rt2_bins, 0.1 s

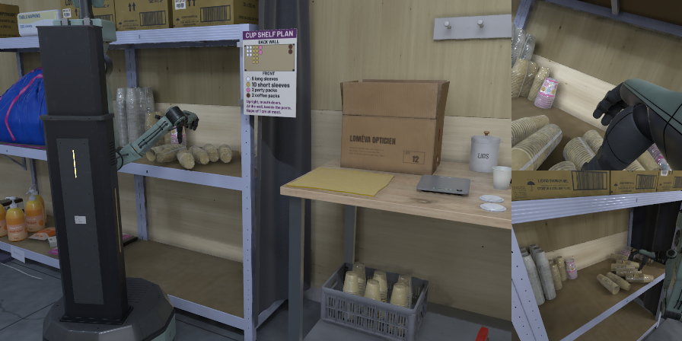R 373 -293 999, 61 17 -77, 79 -24 57, 86, tips 15 -8 148, 27 98 150, 5 96 150, -16 92 145. Base. Camera -1814 -900 1326, 97 11 -23, 11 -99 -1

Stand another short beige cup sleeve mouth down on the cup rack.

0 113 122 127 145 133 114 63 128 128 128 128 128 128 128 128 128 128 128 128 128 128 128
